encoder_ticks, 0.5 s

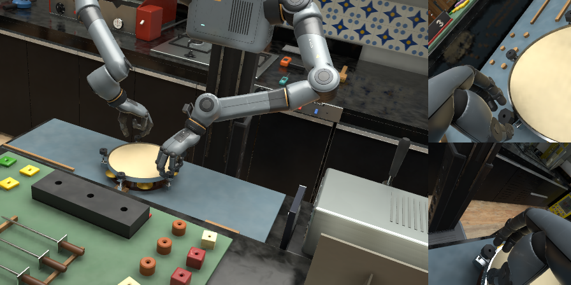R joints 56 68 -85 109 117 -59 -96, 385 -187 99, -4 2 -100, -63 77 4, 35, tips 14 22 123, 26 73 125, 6 74 124, -13 41 60. L joints 43 40 -81 101 14 -49 64, 518 0 84, 1 0 -100, -87 49 -1, 30, tips 17 -24 124, 26 -70 124, 6 -71 125, -13 -40 66. Torso joints 940. Base. Camera 1590 373 815, -85 -20 -48, -30 94 14
2682,2826,1084,3284,3382,1376,959,35,14,22,123,26,73,125,6,74,124,-13,41,60,2538,2506,1123,3201,2212,1492,2782,30,17,-24,124,26,-70,124,6,-71,125,-13,-40,66,940,0,0,2048

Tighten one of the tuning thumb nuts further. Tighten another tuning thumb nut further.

2670,2919,1063,3322,3387,1633,1233,38,16,20,124,26,74,125,6,75,124,-13,41,67,2471,2430,1167,3178,2095,1318,2964,31,17,-23,124,26,-70,124,6,-71,125,-13,-40,67,938,0,0,2048
